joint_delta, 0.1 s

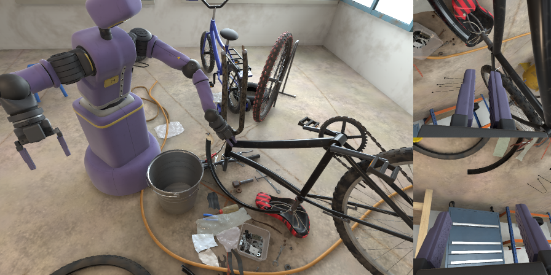R joints 129 94 -82 112 -97 89 -149, 405 -384 715, 45 -12 -88, 26 97 0, 68. L joints 93 28 -120 53 45 -37 -136, 578 253 403, 54 28 -80, 27 84 47, 14. Torso joints 5. Camera 941 -456 1158, -43 59 -68, 79 61 3

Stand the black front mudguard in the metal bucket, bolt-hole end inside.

L494523526556442450631496
